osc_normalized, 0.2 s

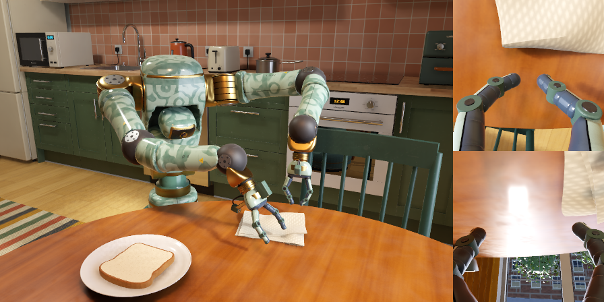R 594 109 39, 52 37 -77, -62 78 -5, 64, tips 0 -38 96, 0 38 97. L 480 220 43, 19 -14 -97, -60 -80 -1, 12, tips 0 12 97, 0 -11 97. Camera 1219 -195 417, -91 29 -29, 31 95 0

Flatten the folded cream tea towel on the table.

[0.062, 0.034, -0.058, 0.000, -0.005, 0.000, -0.54, 0.000, 0.000, 0.000, 0.000, 0.000, 0.000, -0.003, 0.004, -0.004, 0.000, 0.000, 0.000, 0.72, 0.000, 0.000, 0.000, 0.000, 0.000, 0.000]
